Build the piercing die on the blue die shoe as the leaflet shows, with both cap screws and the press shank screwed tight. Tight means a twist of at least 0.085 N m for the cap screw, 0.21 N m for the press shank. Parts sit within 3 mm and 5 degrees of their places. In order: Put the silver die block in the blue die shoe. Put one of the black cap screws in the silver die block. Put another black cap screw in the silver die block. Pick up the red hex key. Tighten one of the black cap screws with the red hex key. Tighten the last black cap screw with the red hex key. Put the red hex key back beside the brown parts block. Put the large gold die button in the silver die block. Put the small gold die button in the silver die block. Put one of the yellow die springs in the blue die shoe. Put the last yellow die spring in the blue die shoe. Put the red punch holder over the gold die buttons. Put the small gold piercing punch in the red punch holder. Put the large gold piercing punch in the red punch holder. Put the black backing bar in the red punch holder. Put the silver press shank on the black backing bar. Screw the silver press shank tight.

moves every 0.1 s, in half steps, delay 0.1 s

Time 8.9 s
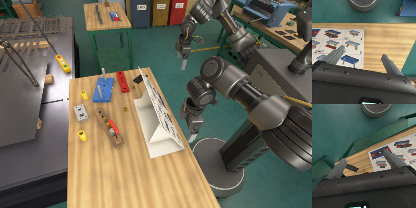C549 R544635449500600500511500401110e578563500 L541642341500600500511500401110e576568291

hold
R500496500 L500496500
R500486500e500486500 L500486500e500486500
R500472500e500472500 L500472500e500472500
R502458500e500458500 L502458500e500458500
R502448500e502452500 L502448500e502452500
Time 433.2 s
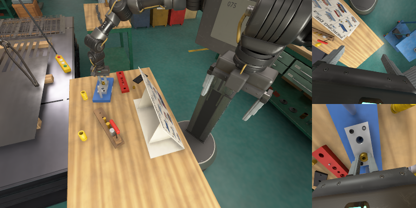C549 R420688455500600500400500493022e459577481 L550580320500600500575500434110e610506309

hold
hold
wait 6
R502500502500500500515
R502500502500500500510
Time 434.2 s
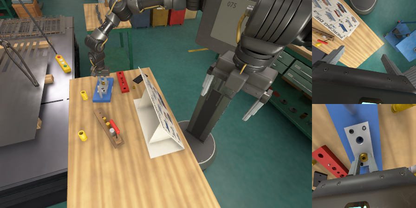C549 R420689455500600500400500493022e459577481 L550580320500600500575500434110e610506309

hold
hold
hold
hold
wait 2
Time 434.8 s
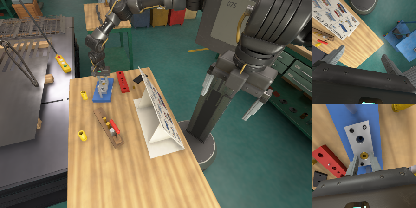C549 R421689455500600500400500493032e459577481 L550579320500600500575500434110e610506309

hold
R500496500
R500490498
R500484498
R500482500
R498484500
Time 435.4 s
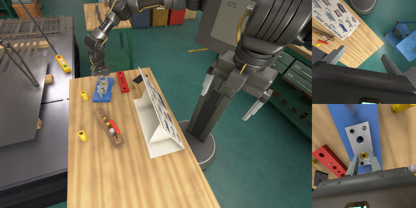C549 R420687455500600500400500493032e459576482 L550579320500600500575500434110e610506309

R500488500
hold
hold
hold
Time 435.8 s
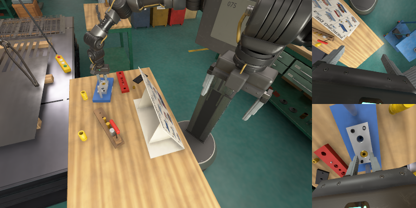C549 R420685455500600500400500493032e458575483 L550579320500600500575500434110e610506309

hold
hold
R500498500
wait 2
R512494502
R527486504
R547480504
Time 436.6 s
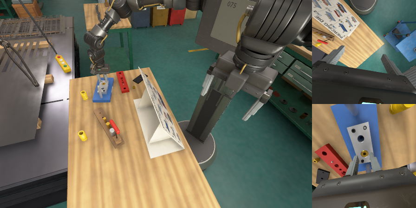C549 R422684455500600500400500493032e458574483 L550580320500600500575500434110e610506309

R563478502e505472544
R575486502
R577496501
R576502504
